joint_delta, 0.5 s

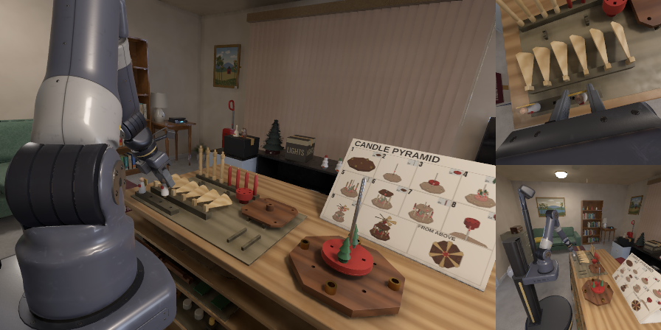R joints -50 32 112 -59 26 101, 390 265 983, 50 1 -86, 2 -100 0, 33. Torso joints 589. Base. Camera -52 -377 1287, 77 57 -30, 61 -79 7

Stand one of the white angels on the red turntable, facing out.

R647367602586400198496 B500500500
